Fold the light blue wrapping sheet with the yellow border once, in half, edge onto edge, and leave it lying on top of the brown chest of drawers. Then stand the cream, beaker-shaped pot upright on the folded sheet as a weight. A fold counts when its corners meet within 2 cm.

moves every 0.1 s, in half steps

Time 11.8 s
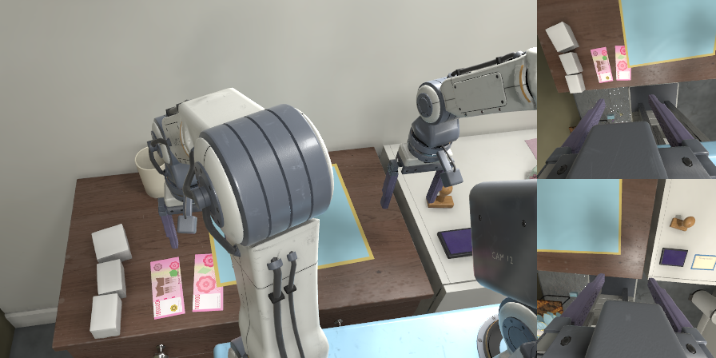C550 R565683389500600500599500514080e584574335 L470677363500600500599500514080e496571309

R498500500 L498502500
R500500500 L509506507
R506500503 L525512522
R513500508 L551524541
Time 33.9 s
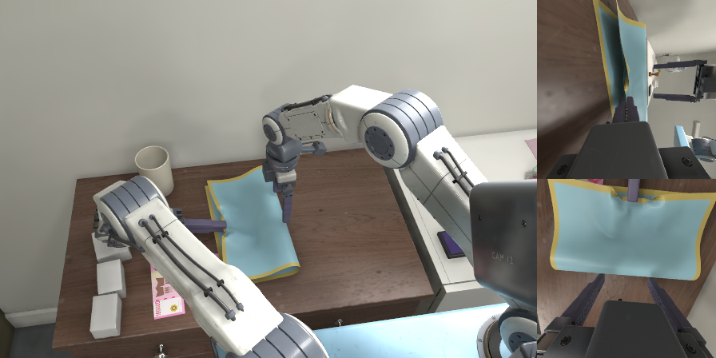C550 R506723417500600500478500598079e544618371 L474732410591534522533406508001e445653362

R504550503
R504552503
R502552502
R502550500
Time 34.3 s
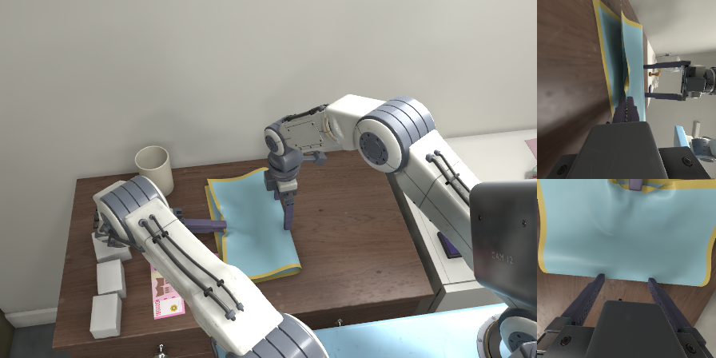C550 R507731418500600500477500597079e543623373 L474732410591534522533406508001e445653362

R502546500
R500532500
hold
hold
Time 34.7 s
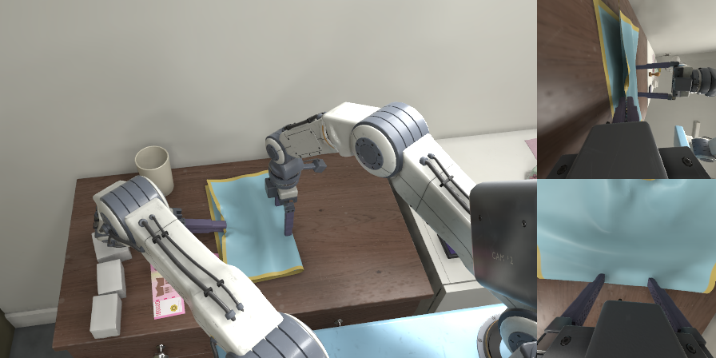C550 R508737418500600500477500597079e543626374 L474732410591534522533406508001e445653362

L498502500
hold
hold
L500492500500500500512
L502486500
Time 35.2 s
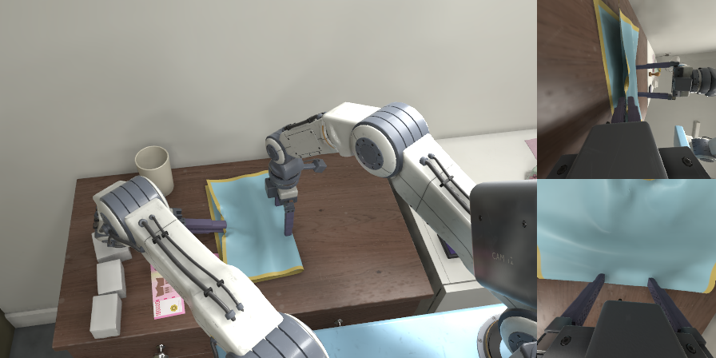C550 R508737418500600500477500597079e543626374 L474732409591534522533406508004e445653362

L502486502
L498490500
L482488498
L465480491500500502500
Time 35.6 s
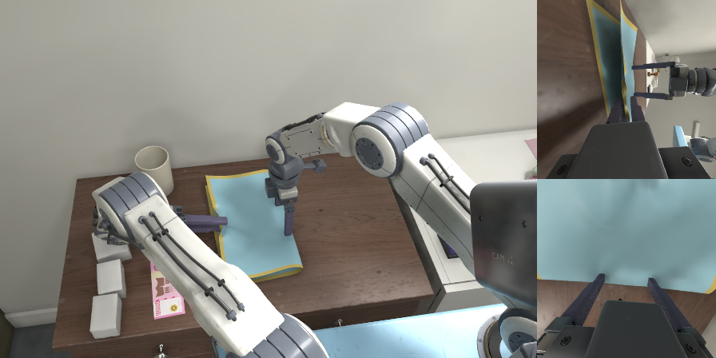C550 R508737418500600500477500597079e543626374 L474730409591534522533406508013e445651362

L447462489499500508500
R498504500 L443448488498500518500
R498486500 L449438489496500530500
R498464500 L459434490495500540500
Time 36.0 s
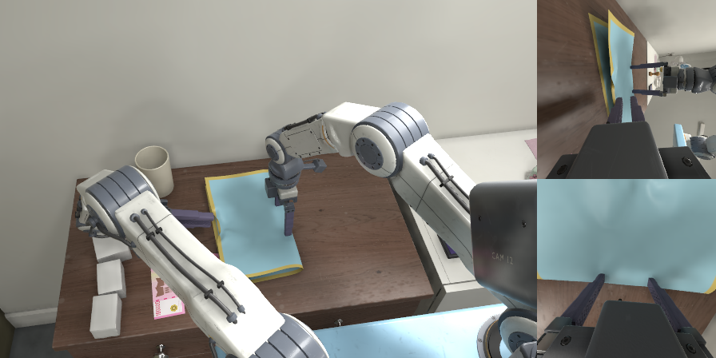C550 R508737418500600500477500597079e543626374 L466724408589539522538408508013e443642359

R500426498 L469432494496500546500
R504396497 L476430497496502548500
R521380493 L479432505496502548500
R542376487 L478432513496500548506
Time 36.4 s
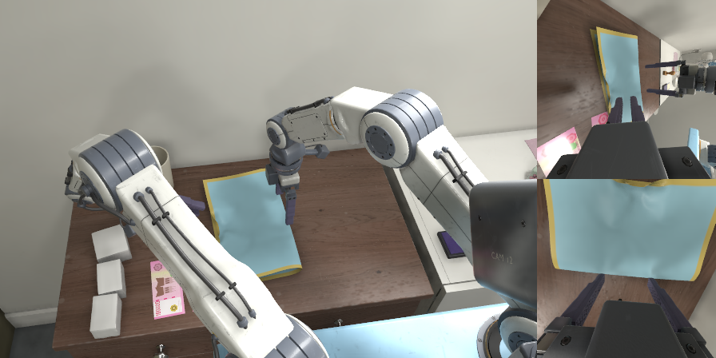C550 R508722418500600500477500597079e546616371 L461711407575563521562423511013e449621356

R569390479 L474438525496500548500
R593408472 L471444536496500548507
R611430467 L467454550496500548500
R624446464498502500500 L465464562495500550504
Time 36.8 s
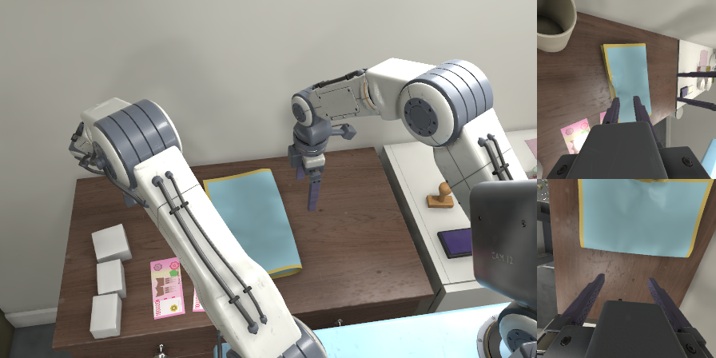C550 R522706414500600500477500597079e556600365 L457702412555581519581442512024e458607354

R630454461 L465474568495500550500
R630460461 L462484574495500550504
R626462462 L460492575496500548500
R618464465 L458498575496500548505
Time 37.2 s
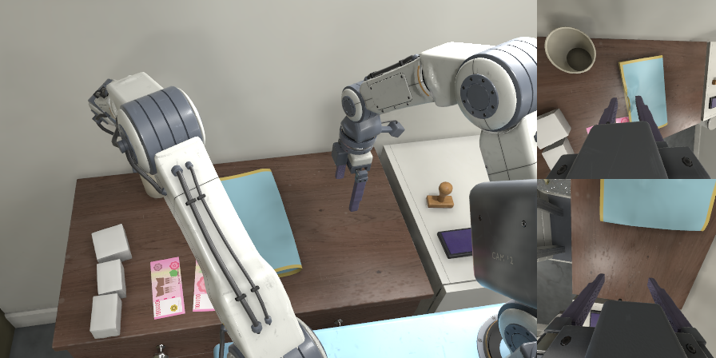C550 R543699408499600500478500597079e569588358 L451698424531594516593466513032e465605358

R599470471500502498500 L458504575496498548500
R574478478 L454506573496498548500
R544488486 L452514574496498544500
L450518572497500536500
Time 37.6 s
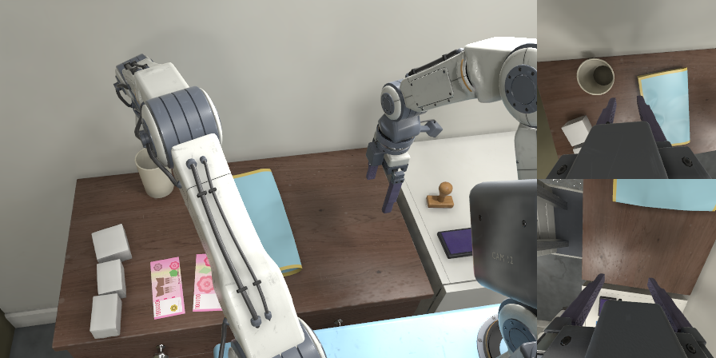C550 R557695404500600500479500598079e577582353 L445699436506599514599492514037e470611364

L453524562499500524500
L461524551500500514503
L473520533
R498500500
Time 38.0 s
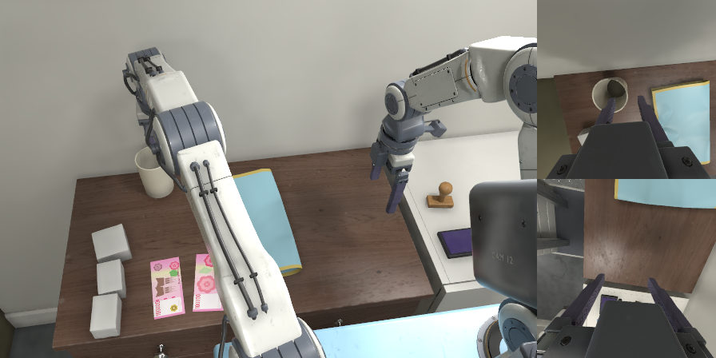C550 R558695403500600500479500598079e577582352 L439702445495599513599503514040e470623371

hold
L496502501
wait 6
L498500500
hold
hold
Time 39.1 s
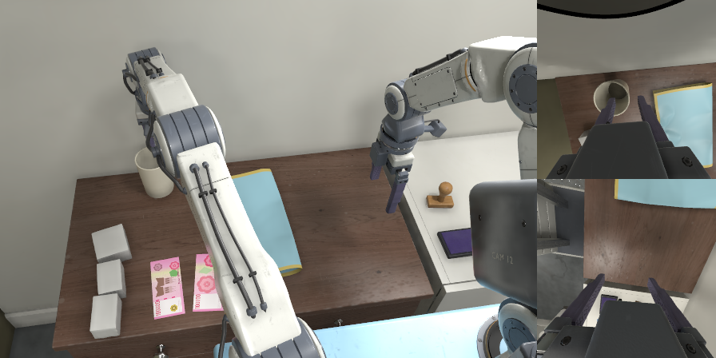C550 R558695403500600500479500598079e577582352 L438703445495599513599503514040e469624371

L498518500
L498536500
L498560498
L498570500
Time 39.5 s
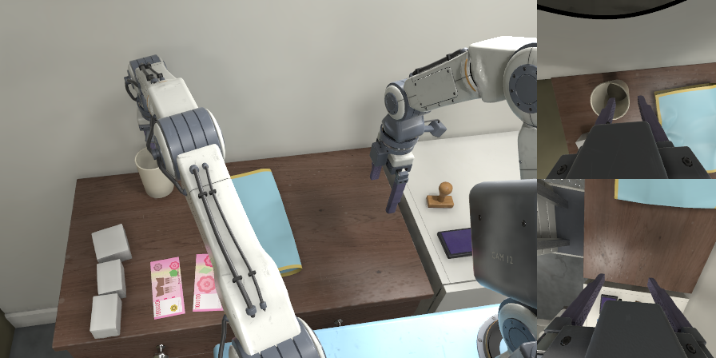C550 R558695403500600500479500598079e577582352 L438707445495599513599503514040e469626372

L498570498
L498558500
L498538500
hold
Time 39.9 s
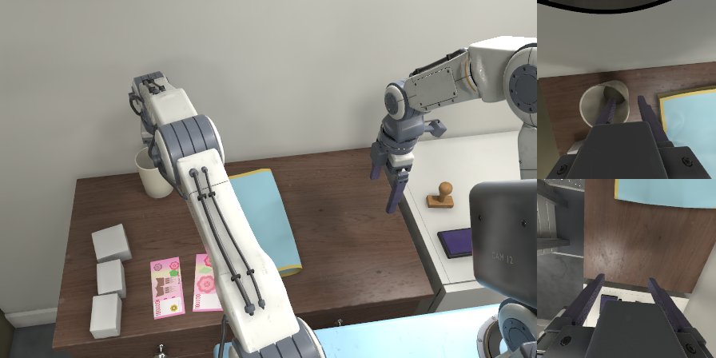C550 R558695403500600500479500598079e577582352 L438717445495599513599503514040e468630373

hold
L498502500500500498480
hold
hold
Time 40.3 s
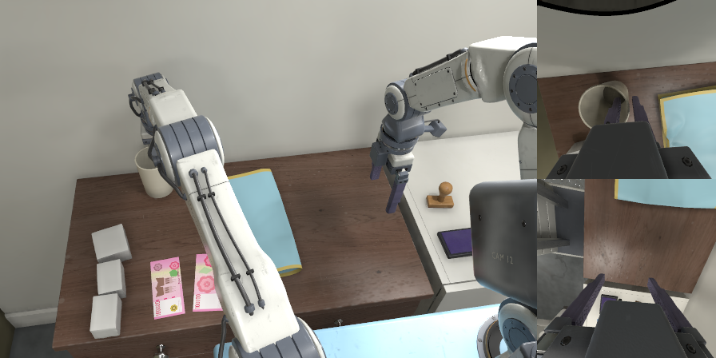C550 R558695403500600500479500598079e577582352 L438717445496599513599503514020e468631373

L498502500500500500500
hold
L498502500500500500489
hold
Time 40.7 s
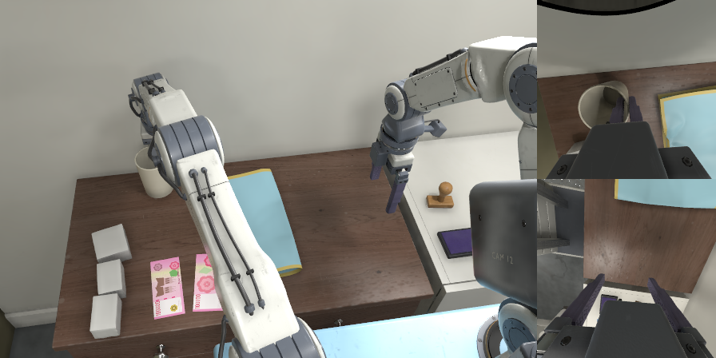C550 R558695403500600500479500598079e577582352 L438717445496599513599503514009e468631373

hold
hold
L498502500500500500491
hold
hold
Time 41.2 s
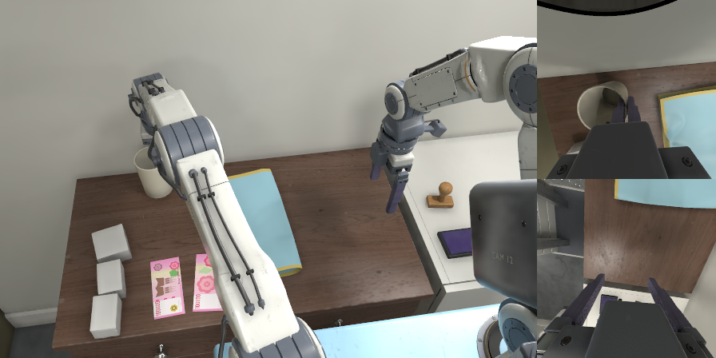C550 R558695403500600500479500598079e577582352 L438717445495599513599503514004e468631373

hold
L498494500
L498484500
L498464500
L498446500
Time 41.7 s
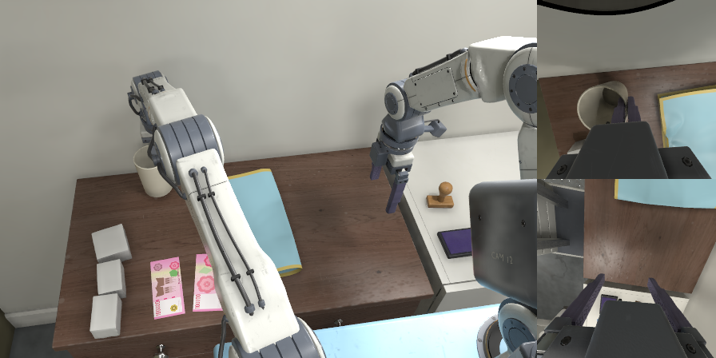C550 R558695403500600500479500598079e577582352 L438715445496599513599502514004e468630373

L498436500
L498434500
L498448500
L498468500
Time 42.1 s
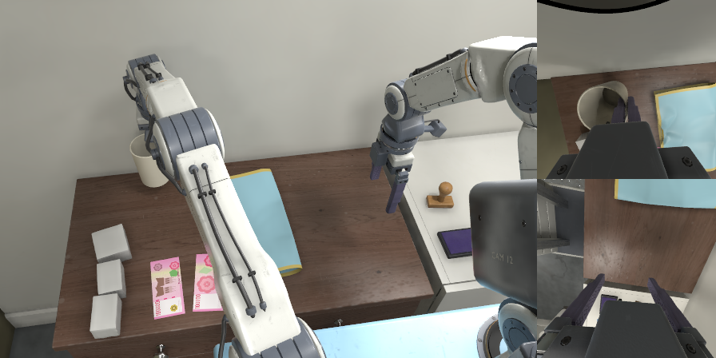C550 R558695403500600500479500598079e577582352 L438705445496599514599502514004e469625371

hold
hold
hold
hold
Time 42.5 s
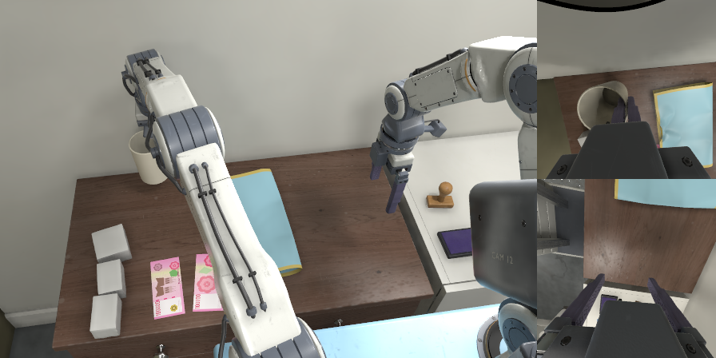C550 R558695403500600500479500598079e577582352 L438704445496599513599502514004e469625371

L519496494
L543492484
L576488472
L602488461
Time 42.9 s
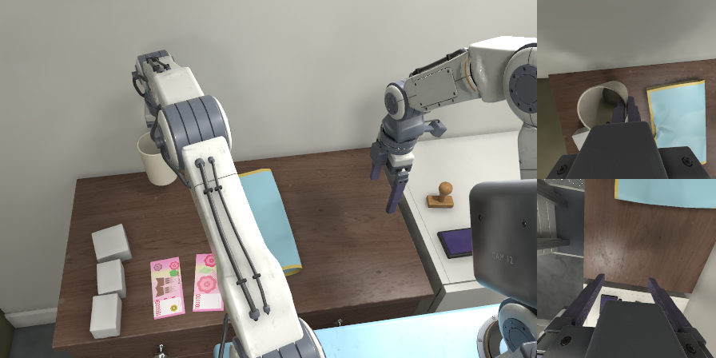C550 R558695403500600500479500598079e577582352 L443703443495599514599503514004e472618370

L619492455
L627494453
L630498451
L630500451
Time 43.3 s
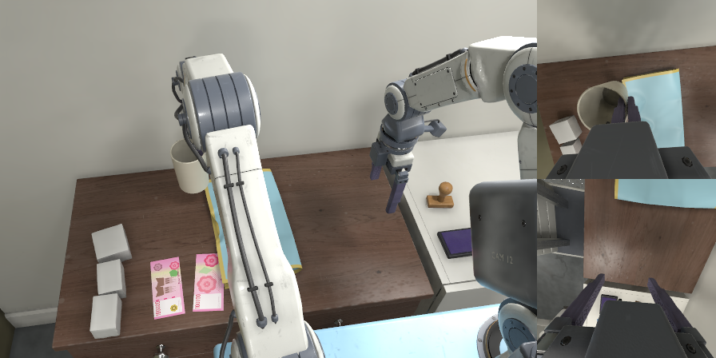C550 R558695403500600500479500598079e577582352 L466701435495599514599503514004e483605365

L630502451
L628508451
L615530457
L594554464
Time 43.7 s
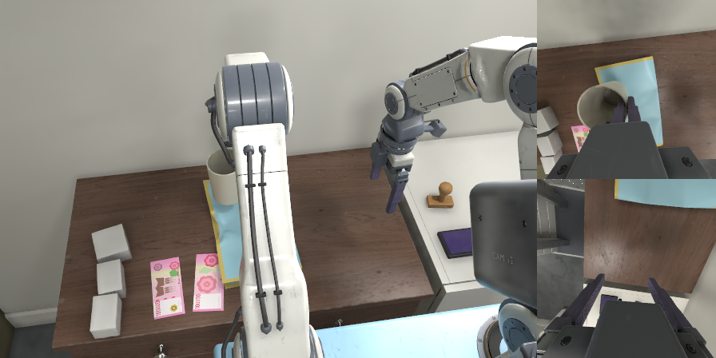C550 R558695403500600500479500598079e577582352 L484703428495599514599503514004e493597360

L560568476
L532568486
L511558495
L502548498
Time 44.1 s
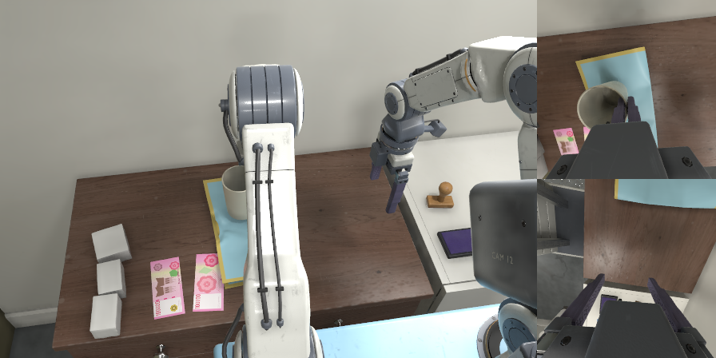C550 R557695403500600500479500598079e577582352 L492713425496599513599503514004e497600363

L498532500
hold
hold
hold
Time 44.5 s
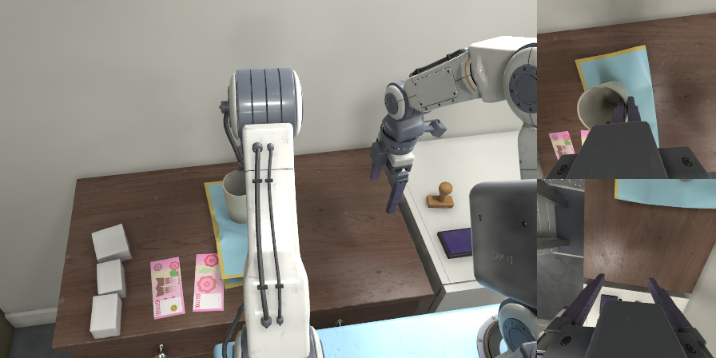C550 R558695403500600500479500598079e577582352 L492717425496599513599502514004e497602365

L498500500
hold
L498492500
L498476500
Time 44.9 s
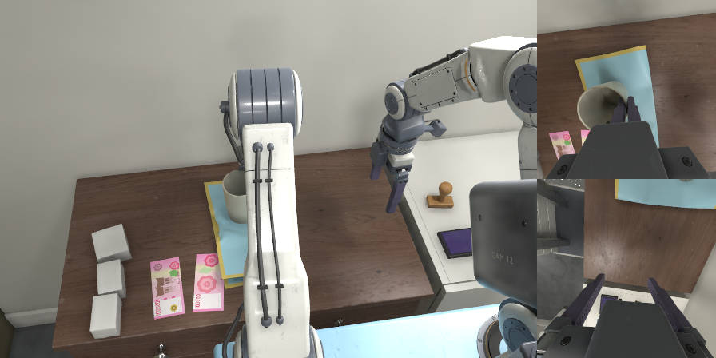C550 R558695403500600500479500598079e577582352 L492717425496599513599502514004e497602365

L503464492
L509458481
L519466466
L524480455
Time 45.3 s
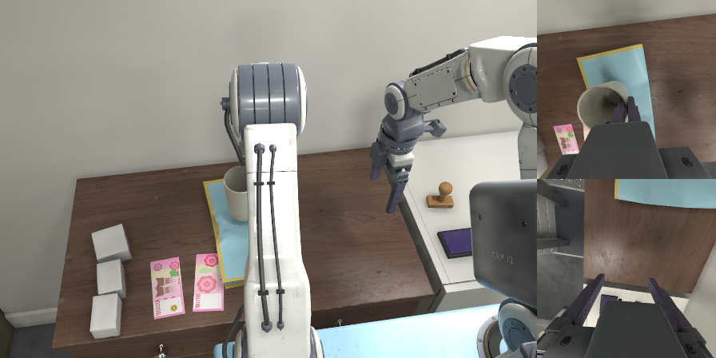C550 R558695403500600500479500598079e577582352 L493711423496599514599502514004e498598361

L526500453
L522522457
L516536470
L509542481
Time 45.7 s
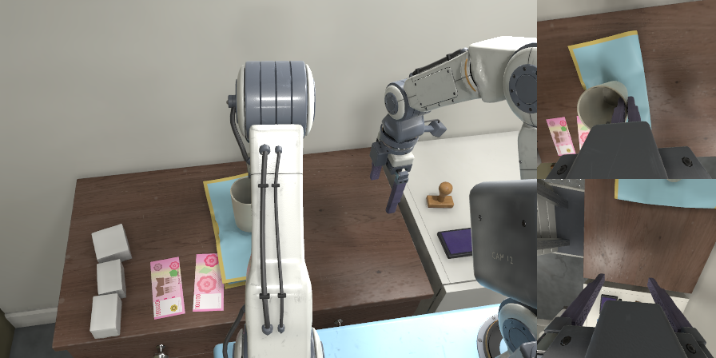C550 R558695403500600500479500598079e577582352 L497714416496599514599502514004e500595359

L503534492
hold
L498508500
hold
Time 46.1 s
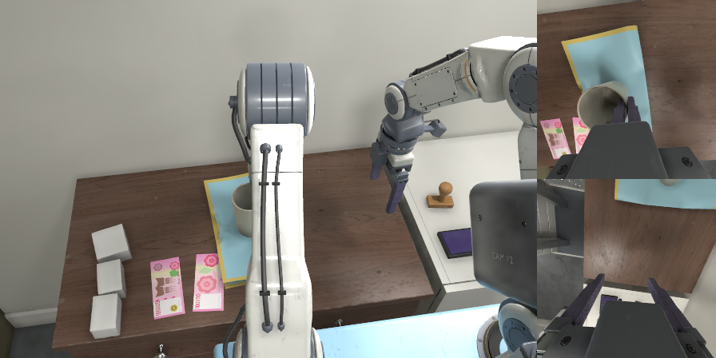C550 R558695403500600500479500598079e577582352 L497717415496599513599502514004e500597361

hold
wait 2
L498502500500500500512
hold
hold
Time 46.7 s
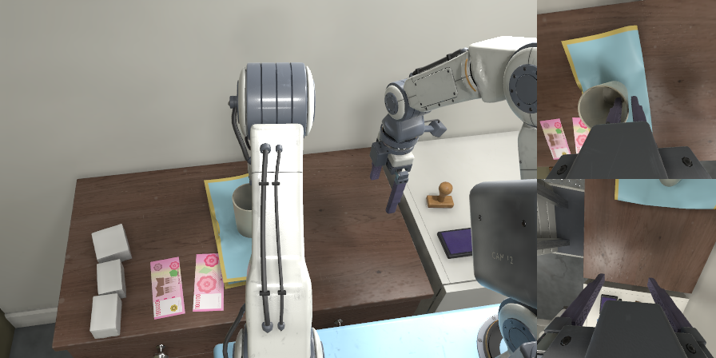C550 R558695403500600500479500598079e577582352 L497717415496599513599502514016e500597361

hold
L498500500500500500512
hold
L498498500
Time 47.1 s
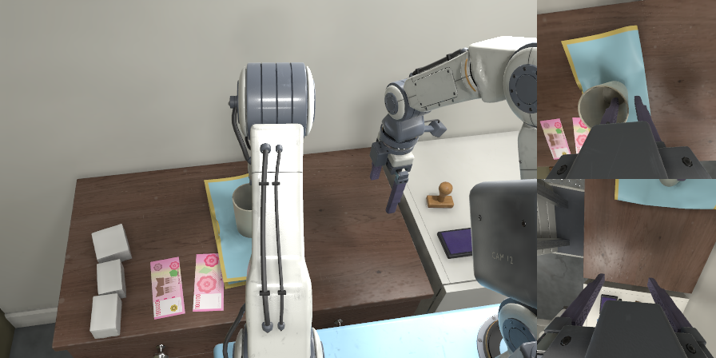C550 R558695403500600500479500598079e577582352 L497717415495599513599503514028e500597361

L498482500
L498462500500502500500
L498440500500510500500
L496428499500518498500
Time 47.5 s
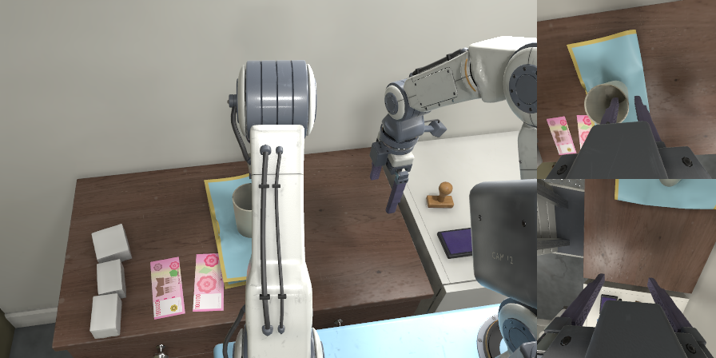C550 R558695403500600500479500598079e577582352 L497712415496599514599503513028e500594358

L488430498502530498500
L474440495503540496500
L459460492503546496500
L445476491503548496494
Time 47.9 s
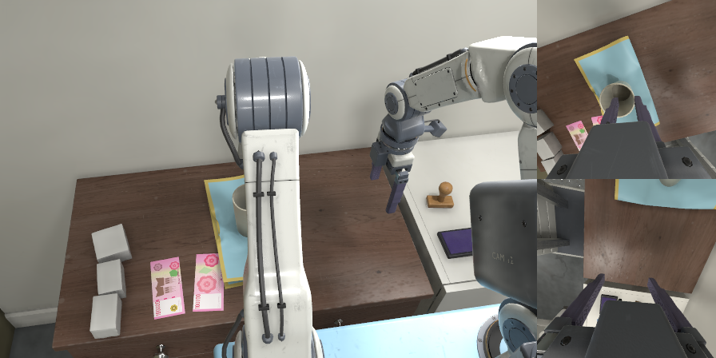C550 R558695403500600500479500598079e577582352 L493701415501599515600501491028e497589352

L437490490503548496500
L435496487504548497496
L433498487504550497500
L433498487503550496496
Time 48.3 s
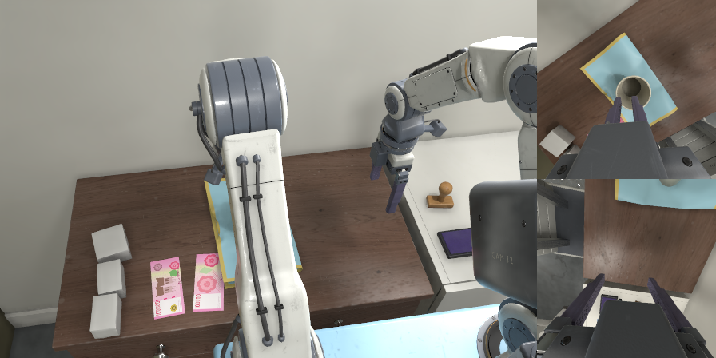C550 R558695403500600500479500598079e577582352 L483700413507598516593499465014e491588350

L433500487503550496500
L433506487503550496500
L437516488504548497500
L443528488504548499500
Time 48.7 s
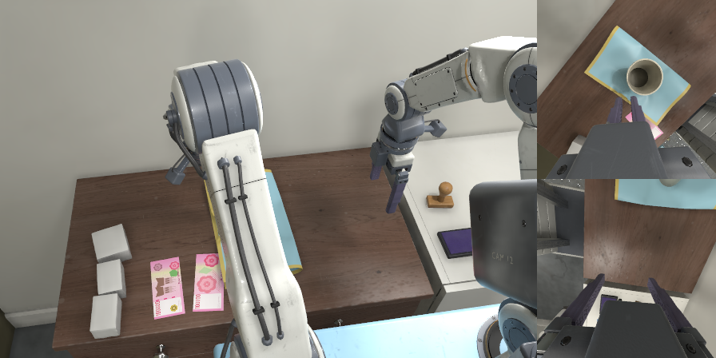C550 R558695403500600500479500598079e577582352 L474701411513598515582498443014e483590350

L457544492502548498500
L473556494502550498497
L488564496503550496500
L498568498504550497500
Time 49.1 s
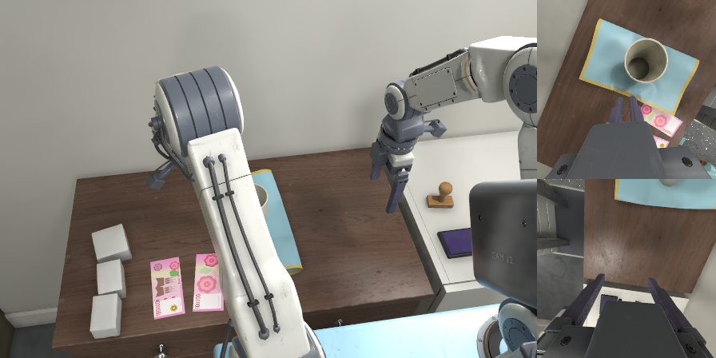C550 R558695403500600500479500598079e577582352 L469709410518598512564498423011e477595354

L506568499504548497500
L508568499504548497500
L508568499503548496500
L508566499503546496500
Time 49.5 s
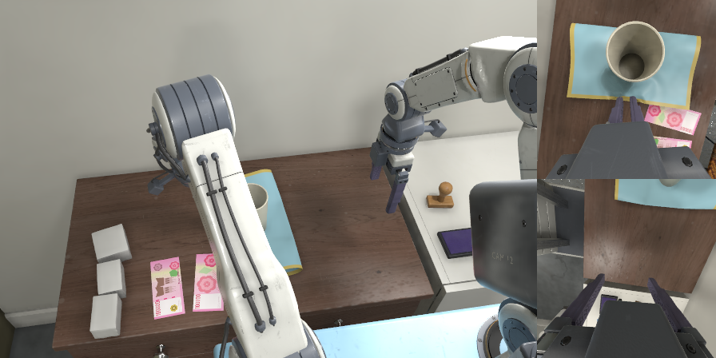C550 R558695403500600500479500598079e577582352 L470719410523597509541499409011e474603360

L506562501502536498500
L506554501502526498500
L504536501
L502520500
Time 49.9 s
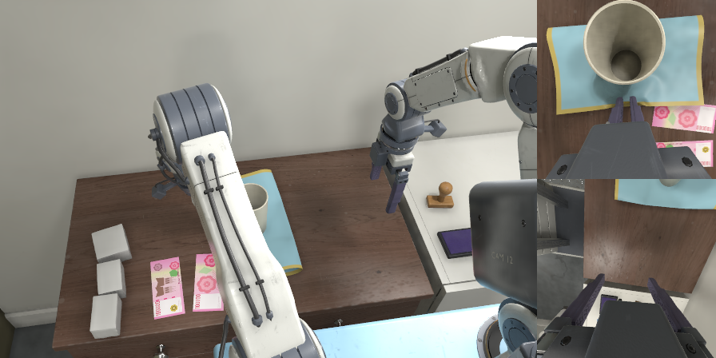C550 R558695403500600500479500598079e577582352 L471729410525597505524499403011e473610365

hold
L498502500500502500500
hold
hold
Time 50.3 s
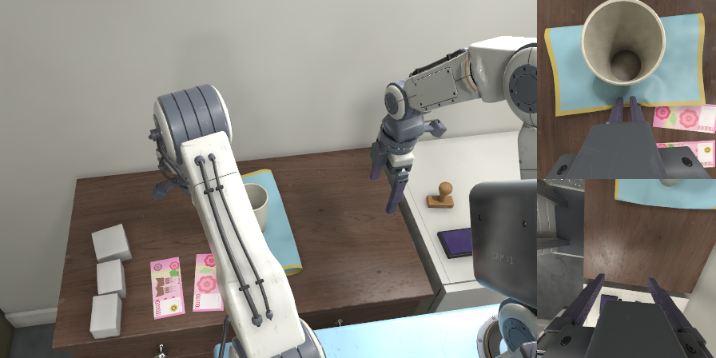C550 R558695403500600500479500598079e577582352 L471729410525597505523499403011e473610365

hold
L506516501
L514530502
L516540502
L512536502
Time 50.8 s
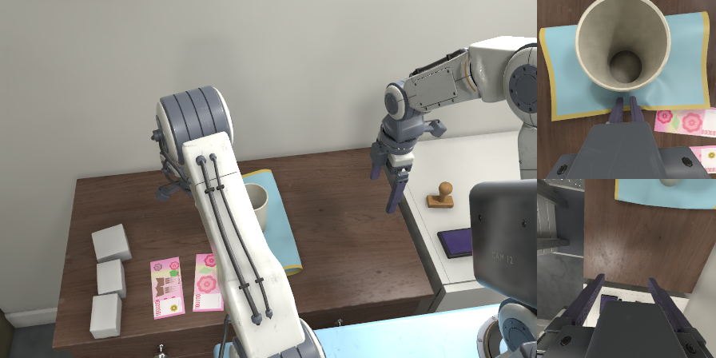C550 R558695403500600500479500598079e577582352 L473732411525597505523499403011e473612367

L502526498
L496514499
L490506497
L486502496
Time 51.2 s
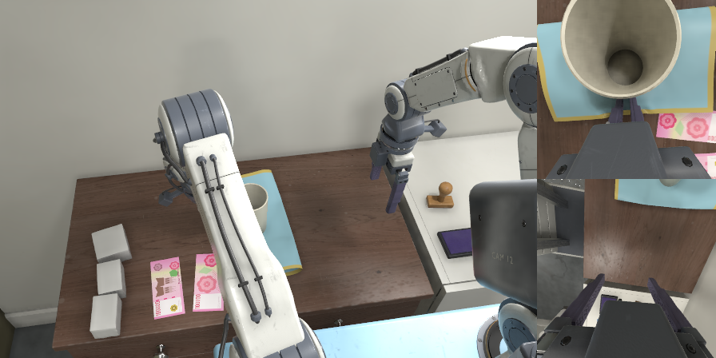C550 R558695403500600500479500598079e577582352 L473735411525597505523499403011e473614368

L484500496500500502500
L482500496499500504500
L482500496499500508500
L482502496498500514500
